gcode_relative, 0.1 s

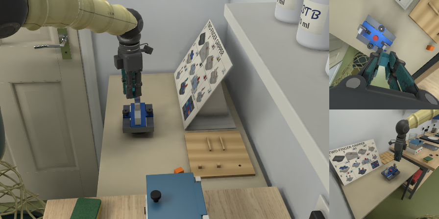R 649 -55 145, -1 0 -100, 23 -97 0, 18. Camera 578 -1078 774, 14 81 -57, 98 -18 0

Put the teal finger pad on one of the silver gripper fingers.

G91 G1 X4.5 Y18.6 Z-2.5 A0.1 B-0.1 C-4.0 S0.7
